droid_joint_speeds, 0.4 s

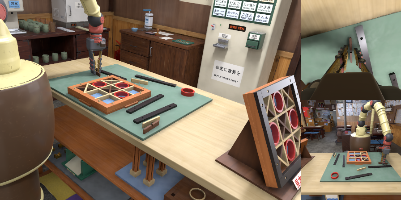R joints -19 27 43 74 1 36 -60, 609 198 38, 0 1 -100, 98 -20 0, 22. Torso joints 282. Base. Camera -249 -889 507, 71 56 -42, 65 -76 8

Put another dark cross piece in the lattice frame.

[0.00, 0.00, 0.00, 0.00, 0.00, 0.00, 0.01, 1.00, 0.000, 0.000, 0.000, 0.000]
